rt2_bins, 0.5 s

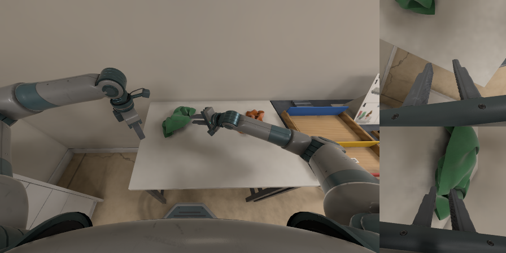R 635 -22 48, 51 64 -57, 36 44 82, 26. L 465 230 149, 0 0 -100, -81 -59 0, 40. Base. Head 0 52. Camera 130 0 627, 61 0 -79, 0 -100 0

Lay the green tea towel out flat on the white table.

0 140 141 116 128 128 128 204 128 128 128 128 128 128 175 128 128 128 128 128
